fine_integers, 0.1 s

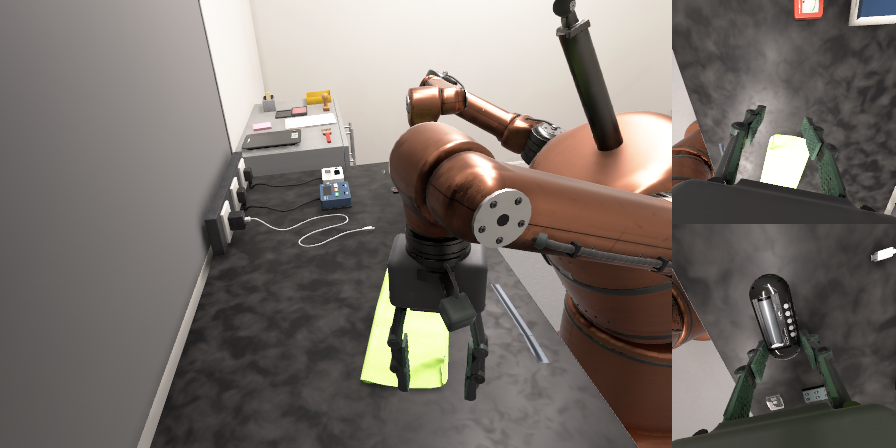R 567 -169 25, 0 -1 -100, 100 -1 0, 55. L 711 549 151, 0 0 -100, 95 -31 0, 65. Camera 813 932 580, 0 -88 -48, -99 6 -10
56686,-16854,2539,22273,22042,-46,5508,71120,54867,15096,25394,18490,-95,6487

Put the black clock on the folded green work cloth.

56731,-16840,3095,22258,22039,-51,4573,71145,54866,15047,25405,18486,-108,6488
